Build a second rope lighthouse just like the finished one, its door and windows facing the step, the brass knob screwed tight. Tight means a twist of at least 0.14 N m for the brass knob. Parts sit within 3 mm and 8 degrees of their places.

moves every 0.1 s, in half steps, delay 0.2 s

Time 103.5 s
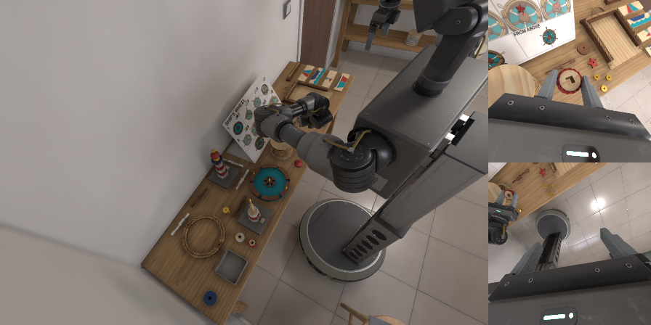C557 R612654484500600500570500571110e674580492 L542737461476572565594501535044e500668400

L497500497 B500500565
B500500559
B500500548
B500500533
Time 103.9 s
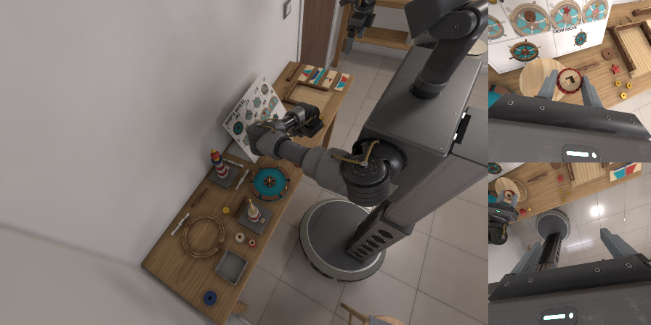C557 R589654482500600500556500583110e649580501 L525737447465572560586500551044e494668379

L503498503 B500500515
R504500501
hold
L503500503
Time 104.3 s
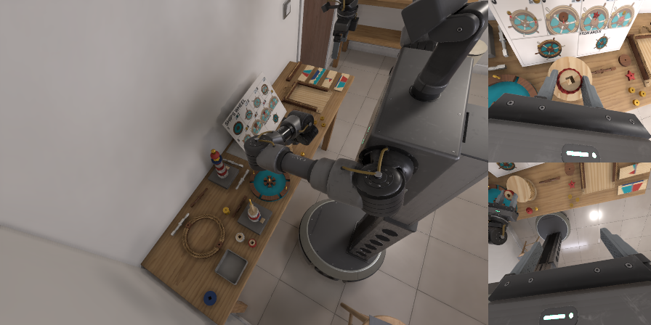C557 R577654479500600500547500588110e634580504 L516737437459572556580500559044e493667367

R500500500
hold
hold
L487492484500504500500
